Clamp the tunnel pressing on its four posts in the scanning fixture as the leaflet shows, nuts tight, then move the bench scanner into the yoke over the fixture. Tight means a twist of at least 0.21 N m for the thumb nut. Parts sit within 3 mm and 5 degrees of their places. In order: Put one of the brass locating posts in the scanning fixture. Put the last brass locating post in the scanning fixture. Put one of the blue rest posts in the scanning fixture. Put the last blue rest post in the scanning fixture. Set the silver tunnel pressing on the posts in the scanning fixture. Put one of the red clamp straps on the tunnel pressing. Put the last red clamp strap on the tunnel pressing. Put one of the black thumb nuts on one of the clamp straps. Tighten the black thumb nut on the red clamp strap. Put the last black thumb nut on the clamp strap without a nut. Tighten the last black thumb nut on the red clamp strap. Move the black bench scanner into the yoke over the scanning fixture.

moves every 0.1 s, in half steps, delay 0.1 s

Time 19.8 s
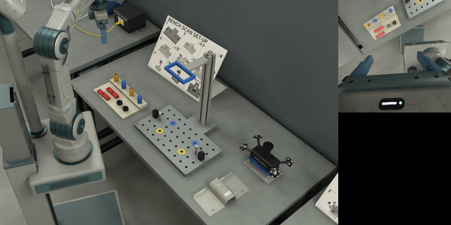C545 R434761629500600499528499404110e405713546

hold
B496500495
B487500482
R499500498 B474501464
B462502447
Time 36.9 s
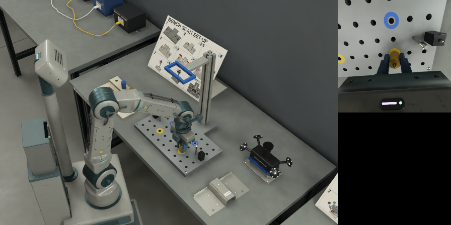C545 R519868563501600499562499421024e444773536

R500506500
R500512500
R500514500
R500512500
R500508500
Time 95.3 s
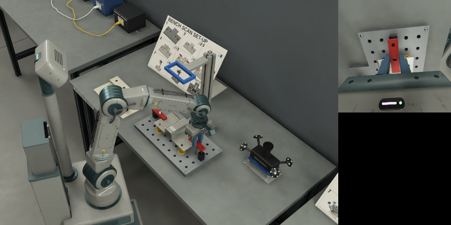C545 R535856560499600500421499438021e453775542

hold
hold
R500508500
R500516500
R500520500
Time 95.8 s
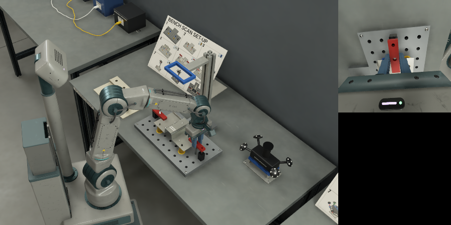C545 R535857560499600500421499438021e453775542

R500518500
R500518500
R500524500
R500526500
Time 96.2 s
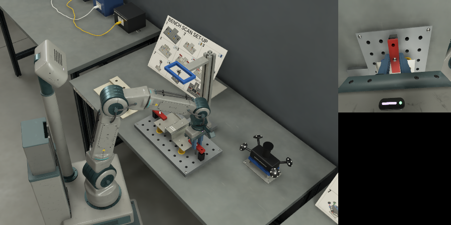C545 R535860560499600500421499438021e454775542

hold
hold
R500506500500500500525
hold
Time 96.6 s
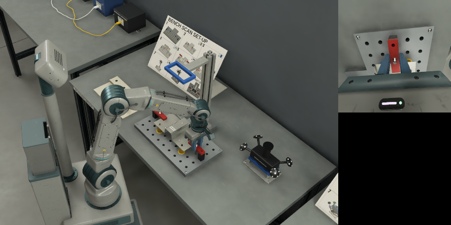C545 R535861560499600500421499438022e454775543

hold
hold
R500488500
R500468500
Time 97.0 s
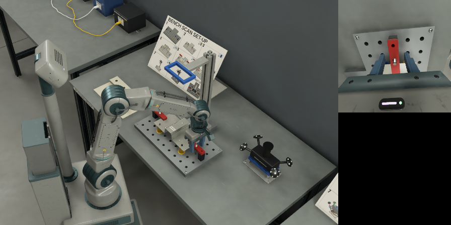C545 R535862560499600500421499438046e454775542

R496452501499498498500
R491446502499494498500
R471456503500478500500
R444478505500458500500
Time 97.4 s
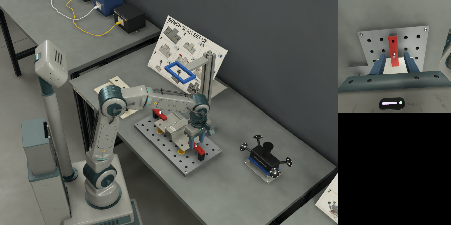C545 R534852560500600500424500435046e449774539

R415492511500438500500
R396498519500422500500
R389500533498412501500
R395502552498408501500
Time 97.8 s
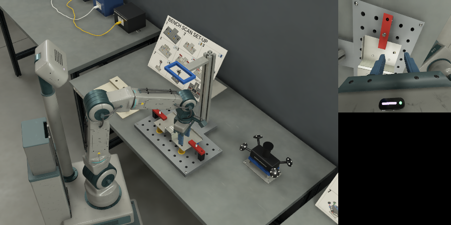C545 R515850563500600500463500407046e434772528

R406502571500408503500
R416502586501410502500
R421502595500410500500
R423502598500410500500
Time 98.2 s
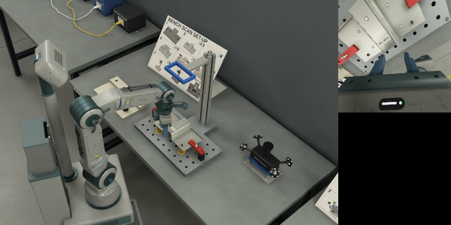C545 R495851579501600499530499405046e430772524

R422502597500412503500
R422504597500412503500
R421510595501410502500
R422520594501410502500
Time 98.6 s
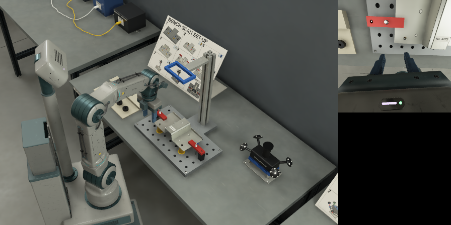C545 R479851600501600499582499443046e432772530

R425530591500410500500
R427538593500410500500
R431540589501414502500
R436538582501420502500
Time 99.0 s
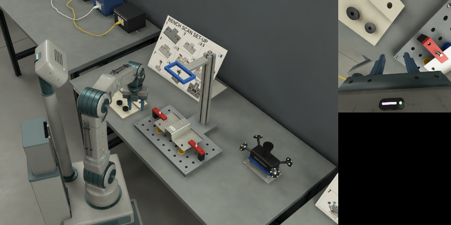C545 R463858619501600499600499507046e436773543

R447532568503434500500
R460526549503452500500
R478516529501470502500
R490506513
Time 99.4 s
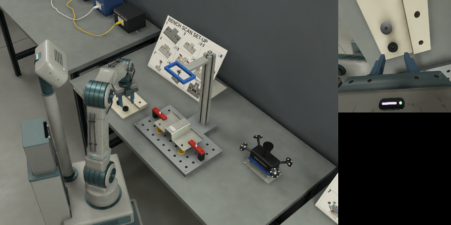C545 R453865632501600500587499549046e438775552

hold
R502498499502500499500
R502500499
hold
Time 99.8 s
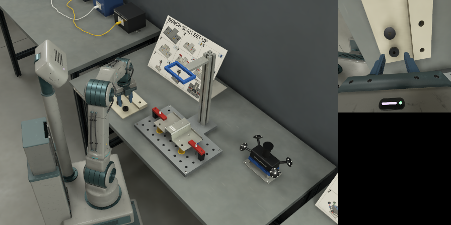C545 R452865633501600500586499551046e438775552

R500502500500490500500
R499508498500468500500
R499522496500460500500
R499538496500470500500e497502513
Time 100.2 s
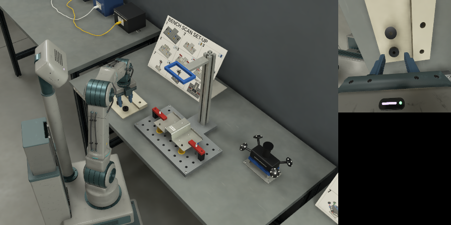C545 R452866633501600501577499563046e438775553

R500544497500482500500
R498536501
R502524499
hold
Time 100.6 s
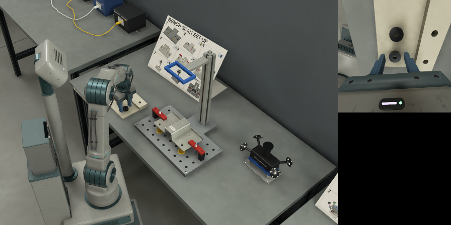C545 R452874633501600501569499572046e438775556

hold
hold
R500500500500500500460
R500500500500500500460
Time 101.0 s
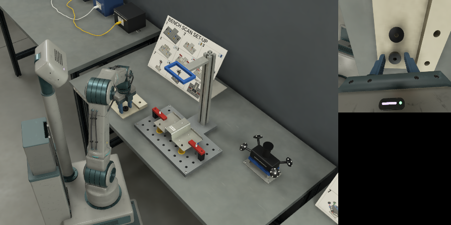C545 R452875632501600501570499572041e438775556

R500500500500500500471
hold
R500492500
R500482500
R500470500
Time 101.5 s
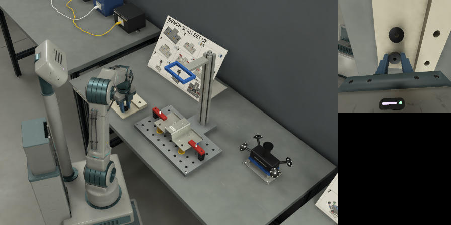C545 R452874632501600501570499572028e438775555

R500460500
R500458500
R500462500
R501474502
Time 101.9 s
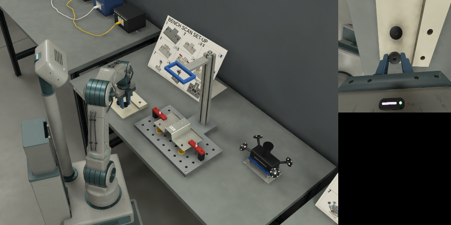C545 R452866633501600501570499572028e437774552

hold
R500498500
hold
hold
R515490490500488500500
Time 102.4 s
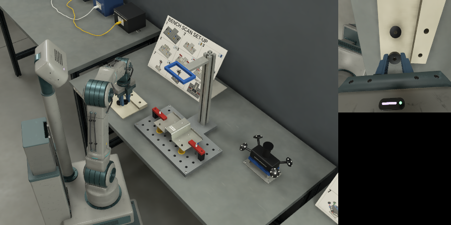C545 R452864633501600501570499572028e437774552

R533478480500474500500
R555464469500460500500
R572454461500446500500
R586450454500436500500
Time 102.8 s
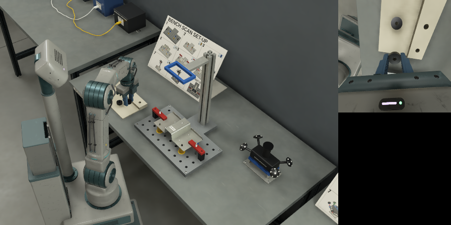C545 R461858628501600501552499586028e438773546

R594452450500432500500
R601468449499430498500
R601486452499432498500
R589498460499442498500
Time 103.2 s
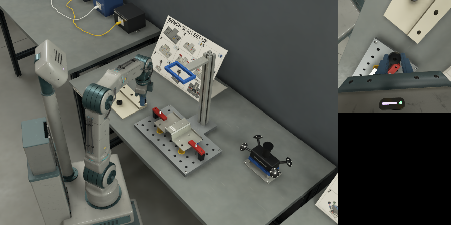C545 R481850617500600501504499600028e439773542

R570502468500456500500
R546508477500470500500
R527514485500482500500
R510510494499490498500
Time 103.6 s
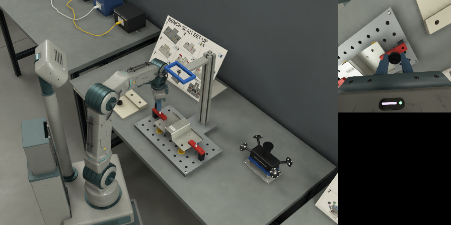C545 R494851611499600501475499597028e442773543

hold
R500500500
hold
hold
R500502500
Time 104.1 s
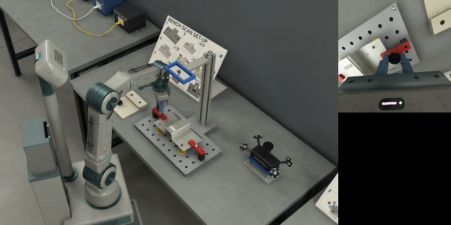C545 R495852611500600501473500596028e442773543

R501506502
R501508502
R500510500
R499510498
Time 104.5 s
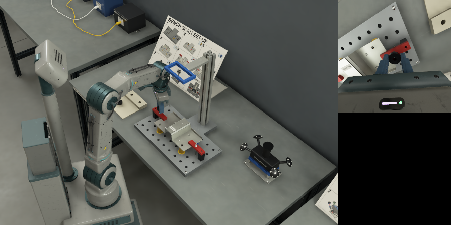C545 R495854611500600500473500596028e442773544

R500510500
R500506500
hold
hold
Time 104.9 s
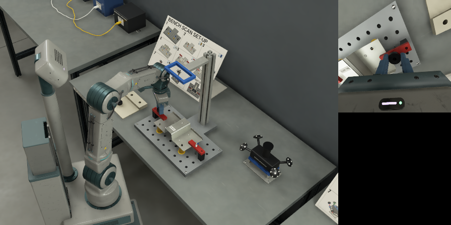C545 R495855611500600501473499596028e443773544

R500506500
R500512500500508500500
R500510500500546500500
R500502500500588500500
R500502500500608500500
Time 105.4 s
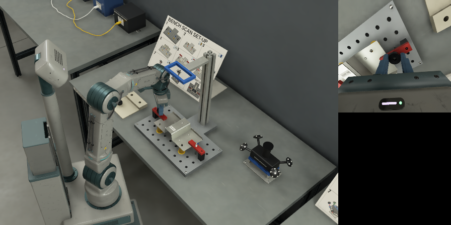C545 R495857611500600500495500600028e443773545

R500502500500612500500
R500502500500614500500
R500502500500614500500
R500502500500614500500
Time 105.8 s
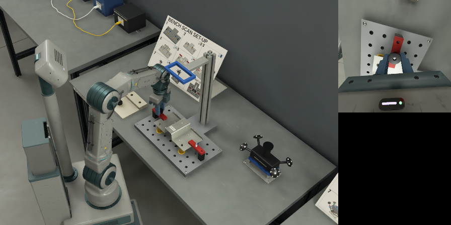C545 R495857611501600500570499572028e443773545

R500502500500614500500
R500502500500612500500
R500502500500612500500
R500502500500614500500
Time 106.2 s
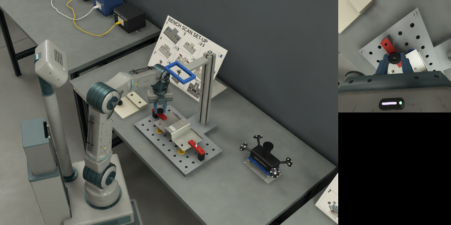C545 R495857611501600500600499497028e442773545

R500502500500614500500
R500502500500614500500
R500500500500614500500
R500500500500614500500
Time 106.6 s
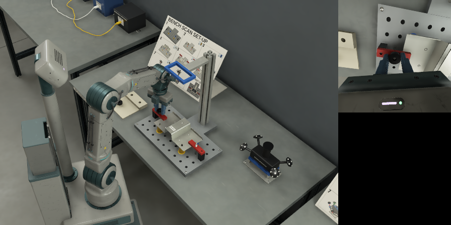C545 R494857611500600499565499424028e442773545

R500500500500612500500
R500500500500612500500
R500500500500612500500
R500500500500612500500e492502506
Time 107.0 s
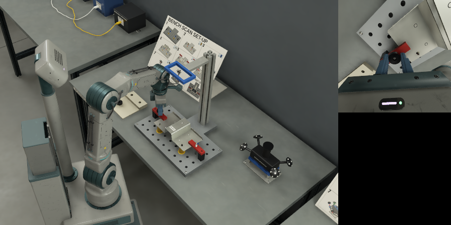C545 R494857611500600499488499401028e442773545

R500500500500612500500
R498500501500612500500
R498500501500614500500
R500500500500614500500
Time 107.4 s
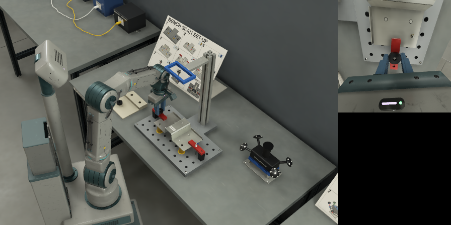C545 R495857611500600500419499441028e441774546

R500500500500612500500
R501500502500612500500
R501500502500606500500
R501500502500568500500
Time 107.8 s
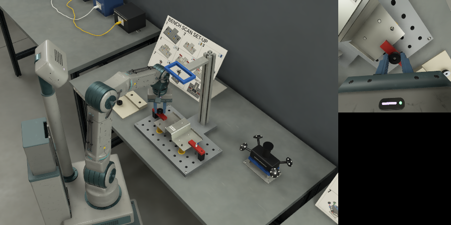C545 R495857611499600500402499520028e441774546

hold
hold
hold
R501500502500500500515
R500500503500500500509
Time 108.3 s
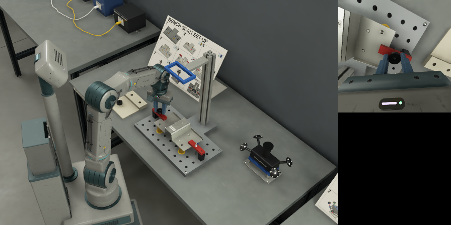C545 R495857611499600500408499539028e441774546

hold
hold
hold
hold
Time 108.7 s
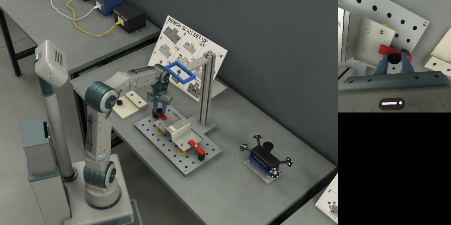C545 R495857611500600500408499540037e441774546

R500500500500472500500
R500500497500426500500
R500500497500392500500
R500500497500382500500
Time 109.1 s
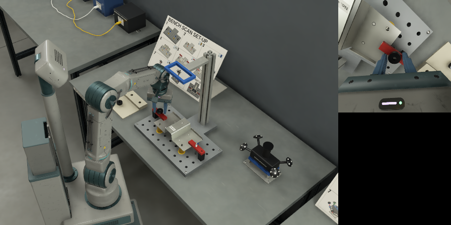C545 R495857611500600500400500494037e441774546

R500500500500380500500
R500498500500380500500
R500498500500378500500
R500500500500380500500
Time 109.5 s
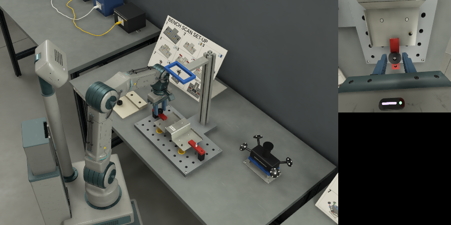C545 R494857611500600500441500419037e441774545

R500500500498380501500
R502500499498380501500
R502500499500380500500
R499500498500380500500
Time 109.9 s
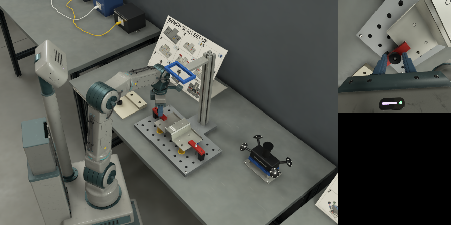C545 R495857611500600499525499403037e442774545

R499500498500378500500
R500500500500380500500
R500500500500380500500
R500498500500380500500
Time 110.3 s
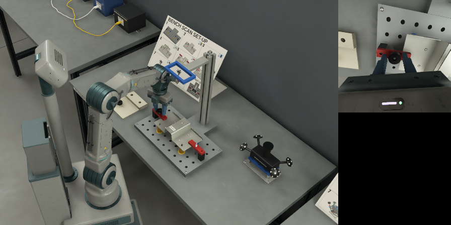C545 R495857611501600500591499458037e442774545

R500500500500380500500
R500500500500380500500
R500500500500380500500
R500498500500380500500
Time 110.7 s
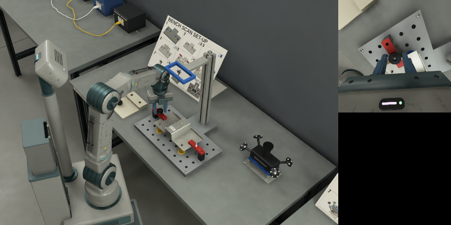C545 R495857611501600500590499544037e443774544

R500500500500380500500
R500500500500378500500
R502500499500378500500
R500500500500380500500
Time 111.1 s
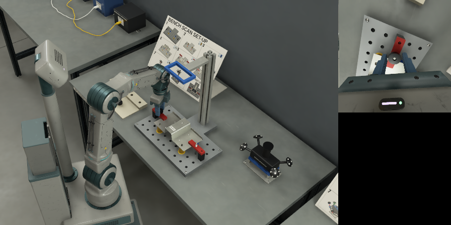C545 R495857611500600501522499598037e443774544

R500500500500380500500
R500500500500380500500
R500498500502406499500
R500500500502454499500
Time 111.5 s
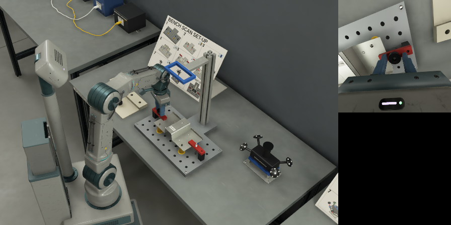C545 R495857611500600501444499583037e443774544

R500500500500488500500
hold
hold
R499500498500500500462
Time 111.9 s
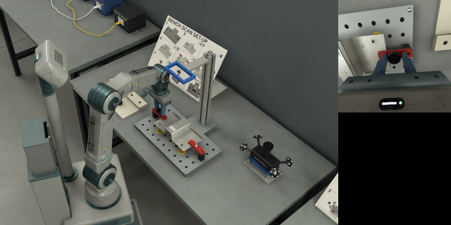C545 R495857611500600501440499580037e443774544

hold
R500500500
hold
R500500500500528500500
R500500500500574500500
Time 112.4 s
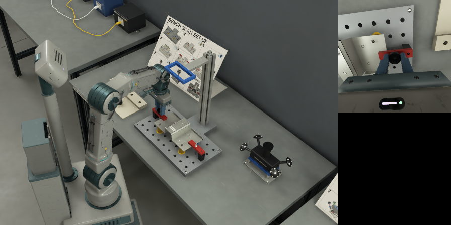C545 R495857611500600500441500581028e443774544

R500500500500608500500
R500500500500618500500
R500500500500620500500
R500500500500620500500
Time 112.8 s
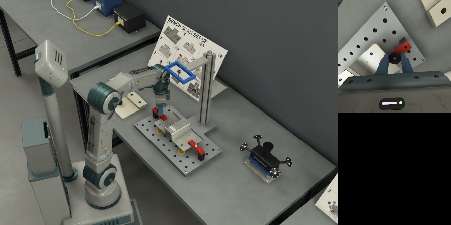C545 R495857611500600501514499599028e443774544

R500500500500620500500
R500500500500622500500
R500500500500622500500
R500500500500620500500
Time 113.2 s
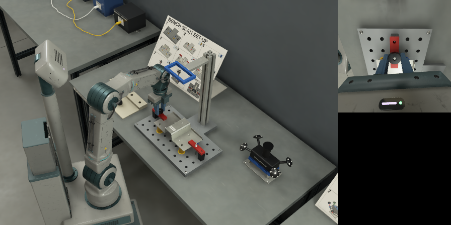C545 R495857611501600500586499551028e443774544

R500500500500620500500
R500500500500620500500
R500500500500620500500
R500500500500620500500
